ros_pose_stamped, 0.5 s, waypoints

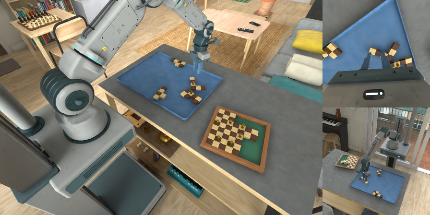R 668 -96 83, 0 0 -100, -42 -91 0, 26. Base. Camera -40 -448 637, 50 44 -74, 64 -77 -3
pose: {position: {x: 0.6680, y: -0.0965, z: 0.0832}, orientation: {x: 0.976, y: -0.216, z: -0.002, w: 0.001}}
gripper: {position: 0.0264}
base: {forward: 0.0000, left: 0.0000, turn_left: 0.000}

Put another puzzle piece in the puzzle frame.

pose: {position: {x: 0.7550, y: 0.0761, z: 0.0625}, orientation: {x: 1.000, y: 0.027, z: -0.001, w: 0.001}}
